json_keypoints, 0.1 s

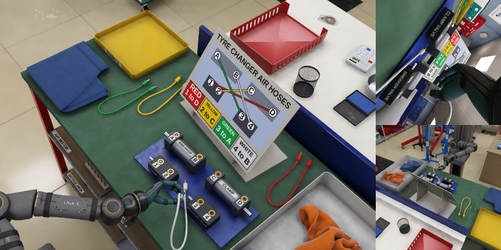R 550 29 108, 65 -72 -24, 75 66 4, 9, tips 12 28 104, 18 50 105, 3 49 104. Base. Camera 124 -452 1315, 41 45 -80, 77 -63 4
{"arm": {"points": [471.3, 115.4, 136.8, 538.9, 19.5, 107.7, 560.5, 38.7, 109.0], "thumb": [12.4, 28.4, 104.0], "index": [17.8, 50.4, 104.7], "middle": [3.1, 49.3, 104.5]}, "base": [0.0, 0.0, 0.000]}

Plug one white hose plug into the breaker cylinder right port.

{"arm": {"points": [472.0, 114.6, 135.2, 542.4, 20.8, 107.9, 557.5, 34.0, 108.8], "thumb": [12.8, 35.8, 101.8], "index": [17.5, 45.3, 103.0], "middle": [3.3, 47.0, 103.5]}, "base": [0.0, 0.2, 0.001]}
